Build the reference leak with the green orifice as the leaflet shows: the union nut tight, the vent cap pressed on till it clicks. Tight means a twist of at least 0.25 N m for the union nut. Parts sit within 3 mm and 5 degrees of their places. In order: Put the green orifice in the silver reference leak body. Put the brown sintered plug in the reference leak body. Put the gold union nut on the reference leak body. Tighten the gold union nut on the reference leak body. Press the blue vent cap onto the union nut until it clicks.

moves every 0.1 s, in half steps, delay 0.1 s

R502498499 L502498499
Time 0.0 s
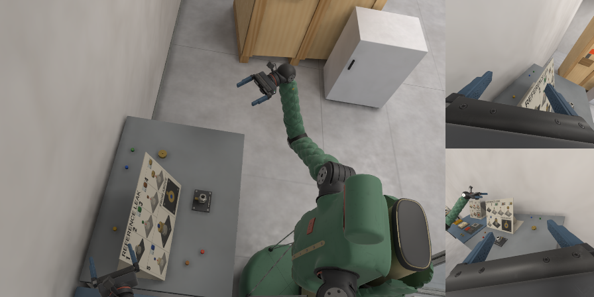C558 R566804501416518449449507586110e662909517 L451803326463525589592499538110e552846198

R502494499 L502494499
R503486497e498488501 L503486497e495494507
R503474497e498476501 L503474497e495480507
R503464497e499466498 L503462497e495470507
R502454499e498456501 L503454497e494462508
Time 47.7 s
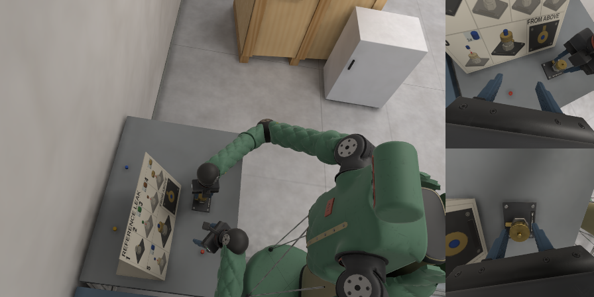C558 R529870408500600500598500521049e606860497 L526842357454581536561500579070e548826215

R503498500500398500500
R503498500500386500500
R503496500498382501500
R503496500498380501500
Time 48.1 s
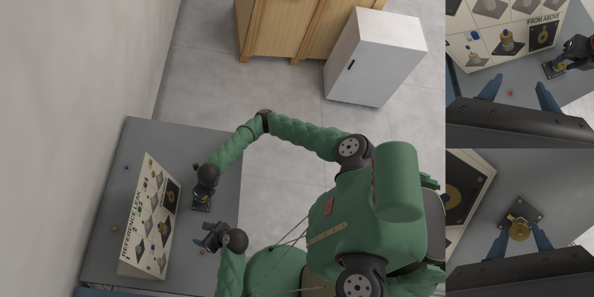C558 R529870407500600500552500585049e602848505 L526842357453581536561500579070e548826215

R503496500500384500500
R503498500500384500500
R502498499499384498500
R500496500499382498500
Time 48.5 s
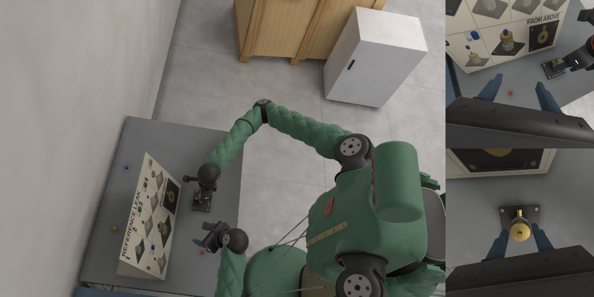C558 R529871407500600500470500595049e598838511 L526842357453581536561500579070e548826215

R501496502500384500500
R503496500498382501500
R504496499500382500500
R503496500500386500500
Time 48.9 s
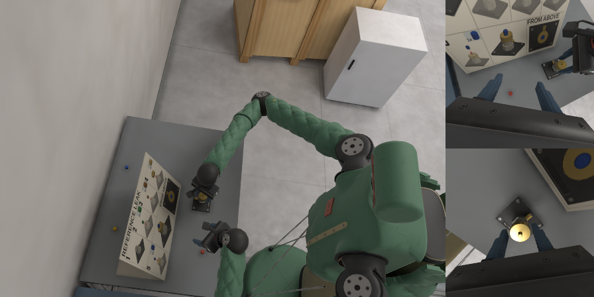C558 R529870407500600500408500539049e595829514 L526842357453581536561500579070e548826215

R500498500500386500500
R500498500499384498500
R503496500499382498500
R503496500500382500500
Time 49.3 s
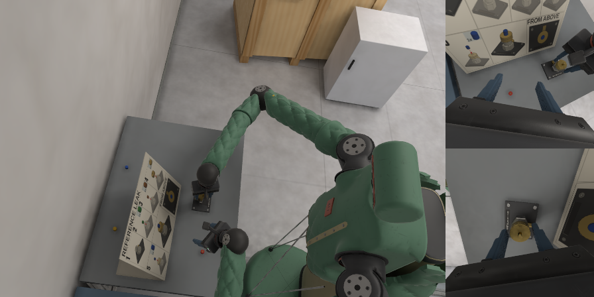C558 R529870408501600500410501456049e592822516 L526842357453581536561500579070e548826215

R503498500500386500500
R502498499500386500500
R502496499500384500500
R503496500500386500500
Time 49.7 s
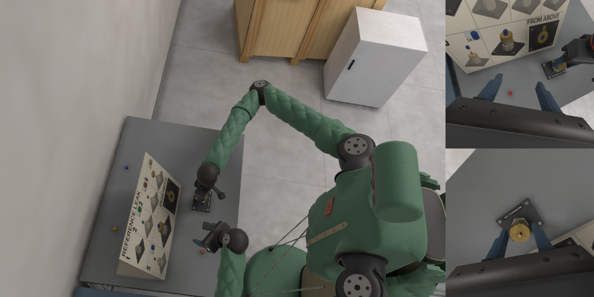C558 R529870408500600501474501404049e590815518 L526842357453581536561500579070e548826215

R503496500500384500500
R503498500500408500460
R502498499500456500460
R502498499500488500460
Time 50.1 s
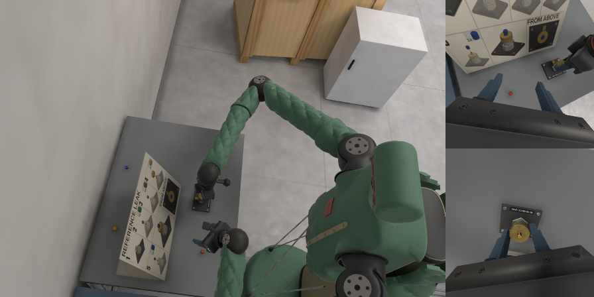C558 R529870408500600501535501406039e589811518 L526842357453581536561500579070e548826215

hold
R502498499500526500500
R502498499500572500500
R502498499500604500500
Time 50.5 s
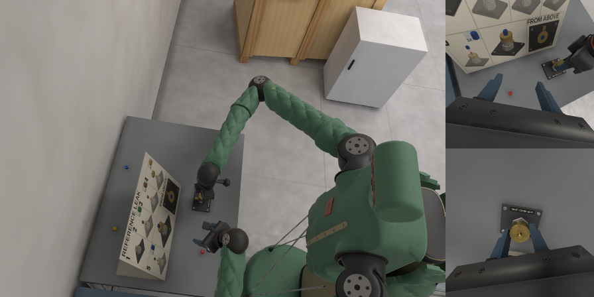C558 R529870408500600501513501401039e589812518 L526842357454581536561500579070e549826215

R502498499500616500500
R502498499498618501500
R502498499498618501500
R503498500500614500500
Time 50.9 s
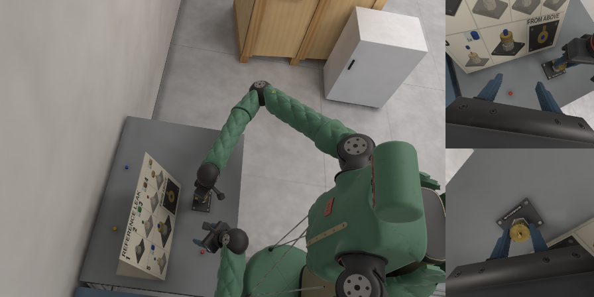C558 R529870407500600501433501425038e591819517 L526842357454581536561500579070e548826215

R503498500500616500500
R503498500500618500500
R503498500500616500500
R503498500500614500500
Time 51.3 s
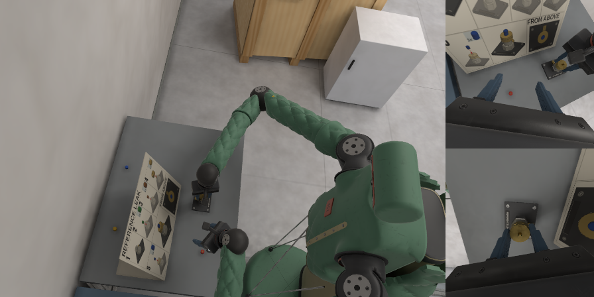C558 R529870407501600500400501501038e594826515 L526842357454581536561500579070e548826215

R504498502500616500500
R504498502500618500500
R506498500500618500500
R506498500500618500500
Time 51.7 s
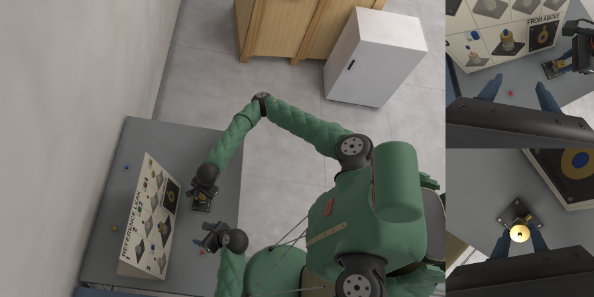C558 R529871407500600500435501576038e597834512 L526842357454581536561500579070e548826215

R506498500500616500500
R507498499500618500500
R507498499500614500500
R507498499500616500500
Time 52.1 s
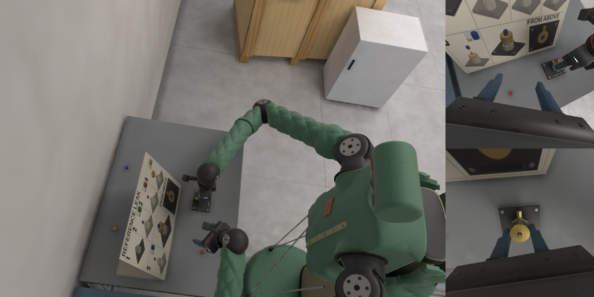C558 R529871408499600500515501599038e600843508 L526842357454581536561500579070e548826215

R506498498499602498500e503526482
R506498498499586498500e488482505
R506498498499570498500e477448522
R506498498499566498500e479450521
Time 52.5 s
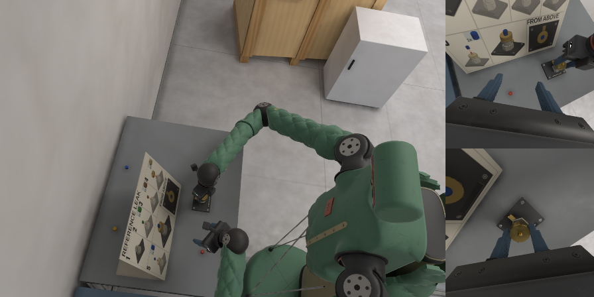C558 R529871408499600500572501569038e599841509 L526841357453581536561500579070e548826215

R506498498499566498500e480458517
R506498498499568498500
R502498499500494500500e498506494
hold
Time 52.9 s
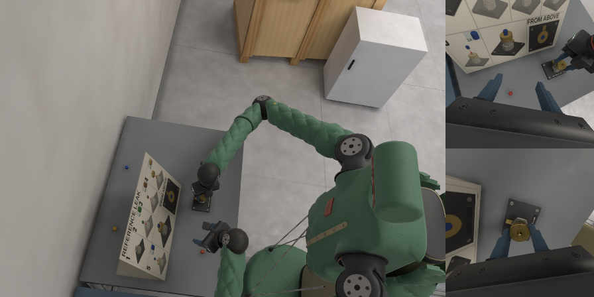C558 R529871408500600500589500546038e598837511 L526842357454581536561500579070e548826215

hold
hold
hold
R500498500500506500500
R500498500500512500500
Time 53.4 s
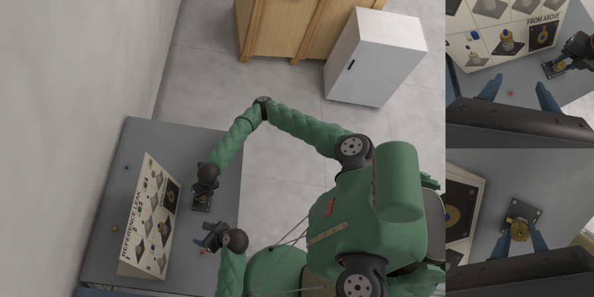C558 R529871408500600500586500552038e598837511 L526842357453581536561500579070e549826215

R500498500501516502500
R500498500501514502500
hold
R500498500498506501500
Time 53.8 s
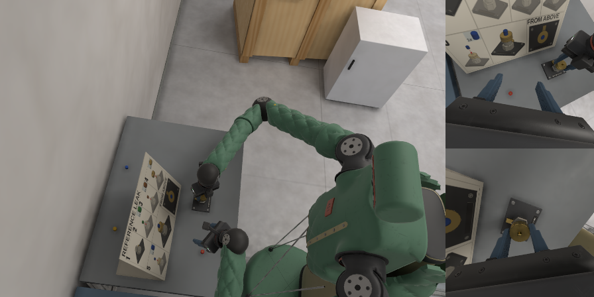C558 R529871408499600501589500545038e598838511 L526842357454581536561500579070e549826215

hold
hold
R503498500500500500500
hold
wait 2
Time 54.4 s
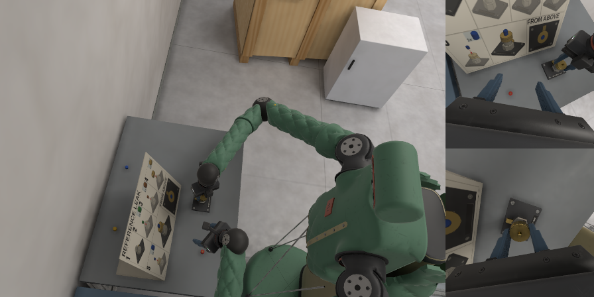C558 R529871408500600500590500544038e598838511 L526842357454581536561500579070e549826215

hold
L503498500
hold
hold
R503498500500500500512
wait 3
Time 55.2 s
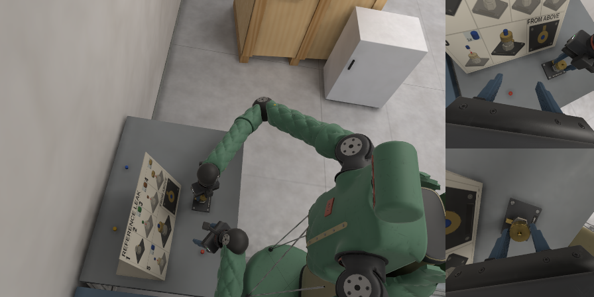C558 R529871408500600500590500544050e598838511 L526842357454581536561500579070e549826215

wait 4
R500496500500502500500
hold
hold
R503496500501500502497
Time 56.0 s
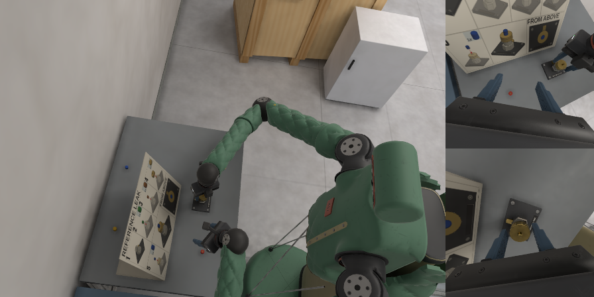C558 R529871408500600500590500543050e598838511 L526842357453581536561500579070e549826215

R505484503e489478509
R506470513e488452523
R508464552501490502500e515440545
R503468590505474503496
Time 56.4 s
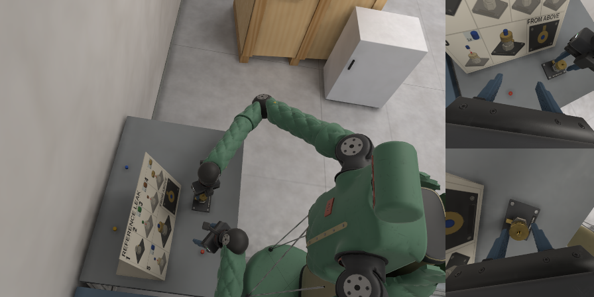C558 R529867410499600501590501544047e599830516 L526842357454581537561500579070e549826215

R475476603509452508500
R437482599513434512500
R407486585517422517500
R394490570514418519496
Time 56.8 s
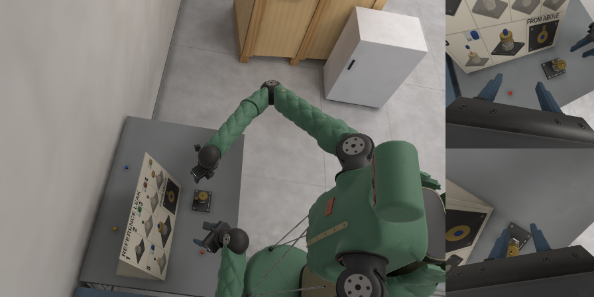C558 R521863431490599507566501575043e605818525 L527841357453581536561500579070e549826215

R388494554511416522500
R383494548508414525500e494472508
R382498538504416526500e493482504
R380498532499416527497e487490498
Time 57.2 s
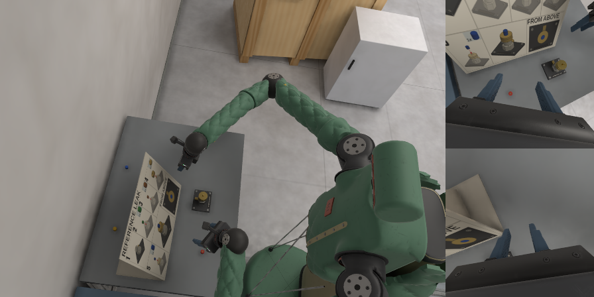C558 R497862443472596502510501599039e605812528 L526842357454581536561500579070e549826215

R387502519495420525500e479494491
R390502513492426525500e468492485
R389504506491432521500
R384508500492438518500
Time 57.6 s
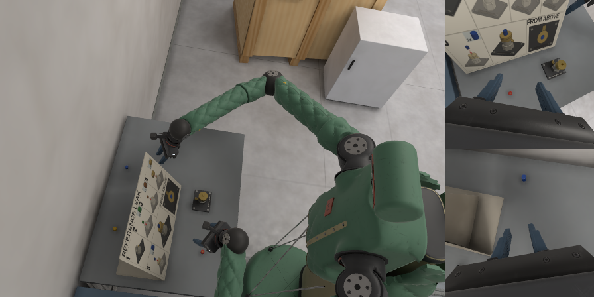C558 R473863448461590479455501589036e600810526 L526842357453581536561500579070e549826215

R385512489492456512500
R391516483495478507500
R411516476497492503500
R431512475
